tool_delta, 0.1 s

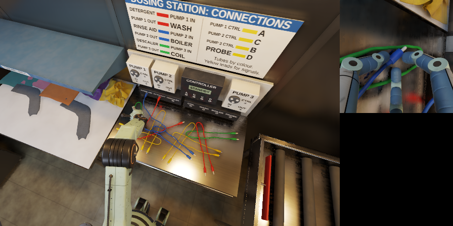R -264 987 550, -31 69 66, 64 -37 68, 23, tips 0 -21 147, 16 9 147, -16 9 147. Base. Camera 1909, -2 88 48, 100 2 0

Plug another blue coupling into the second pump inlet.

R506503500499500502502t500500499i500500500m498500501 B500500500
